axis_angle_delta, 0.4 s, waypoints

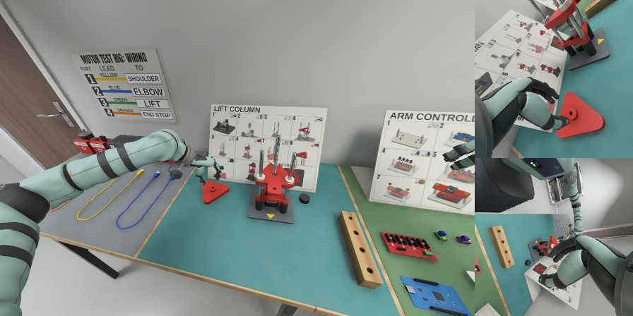R 469 -297 292, 41 12 -91, -28 96 0, 36, tips 13 15 104, 20 63 105, 5 63 105. L 559 221 74, 2 -2 -100, -68 74 -3, 37, tips 13 -15 105, 20 -64 106, 5 -64 106. Base. Camera 190 20 465, 77 20 -60, 22 -97 -5

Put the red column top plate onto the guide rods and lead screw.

right position: 0.0 0.0 0.0; rotation: 0.99 0.06 -0.09 0.1; thumb: 0.0 0.0 0.0; index: 0.0 0.0 0.0; middle: 0.0 0.0 0.0
left position: 0.2 -0.2 -4.7; thumb: 0.0 0.0 0.0; index: 0.0 0.0 0.0; middle: 0.0 0.0 0.0
base: 0.0 0.0 0.0
